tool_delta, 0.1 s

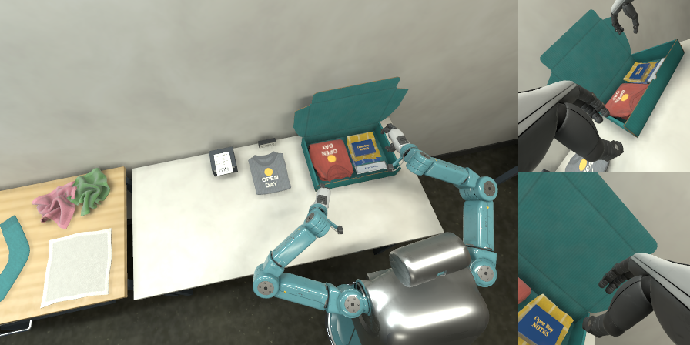R 483 1112 662, -6 89 45, -18 -46 87, 52, tips 15 13 124, 21 80 125, 4 80 125. L 196 1141 408, 6 97 25, -24 26 -94, 44, tips 15 -18 125, 21 -77 125, 4 -76 126. Base. Camera 1344, -5 90 42, 100 5 0

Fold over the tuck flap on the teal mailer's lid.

R494527479487503501499t500500500i500501500m500500500 L500500500500500500501t500500500i500500500m500500500 B500500500
